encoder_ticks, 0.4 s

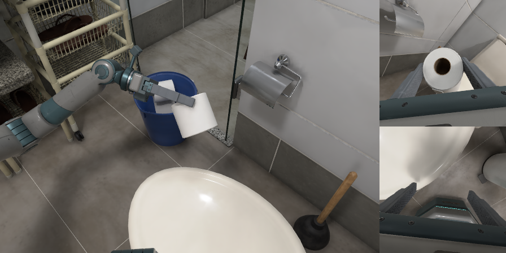R joints 91 4 -90 98 -89 89 -86, 511 101 489, 0 0 -100, 0 -100 0, 128. L joints -7 47 40 103 92 -54 9, 582 614 566, 94 -28 -20, -6 -70 71, 90. Torso joints 226. Camera 589 -12 1177, -1 66 -75, 100 1 -1
3088,2096,1019,3164,1039,3066,1068,128,1968,2585,2506,3216,3093,1436,2148,90,226

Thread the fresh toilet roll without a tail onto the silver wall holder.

3088,2096,1019,3164,1039,3066,1068,128,2002,2547,2547,3108,3118,1482,2215,86,226
